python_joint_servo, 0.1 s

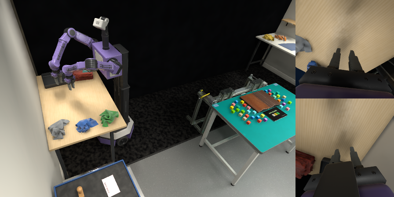R joints 133 2 26 92 -12 -57 -64, 525 -97 997, 0 0 -100, 91 42 0, 34. L joints 123 18 52 105 99 69 -11, 447 47 998, 0 0 -100, -88 -48 0, 28. Torso joints 810. Base. Camera 761 1651 2219, -47 -60 -65, -83 56 8
right.servo_j([2.324, 0.039, 0.457, 1.598, -0.214, -0.987, -1.114])
right.gripper.move(0.034)
left.servo_j([2.149, 0.306, 0.899, 1.837, 1.721, 1.212, -0.200])
left.gripper.move(0.028)
torso.move(0.810)
base.move(0.000, 0.000, 0.000)

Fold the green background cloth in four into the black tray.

right.servo_j([2.325, 0.037, 0.459, 1.597, -0.212, -0.990, -1.112])
left.servo_j([2.180, 0.401, 0.855, 1.947, 1.681, 1.181, -0.267])
